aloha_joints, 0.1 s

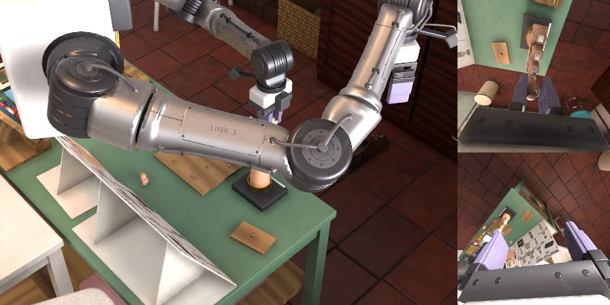R joints 75 21 -56 84 71 -115 54, 590 -122 560, 0 0 -100, 0 -100 0, 94. L joints 41 32 -67 110 50 -96 13, 415 120 278, -1 0 -100, 81 59 0, 21. Torso joints 622. Camera 157 -1082 1350, 9 71 -69, 99 -14 -2
[0.710, 0.563, -1.170, 1.916, 0.871, -1.681, 0.221, 0.22, 1.304, 0.370, -0.980, 1.460, 1.238, -2.013, 0.940, 1.00, 0.622]

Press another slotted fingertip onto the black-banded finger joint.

[0.705, 0.563, -1.173, 1.910, 0.865, -1.672, 0.217, 0.00, 1.304, 0.370, -0.980, 1.461, 1.238, -2.013, 0.941, 1.00, 0.622]
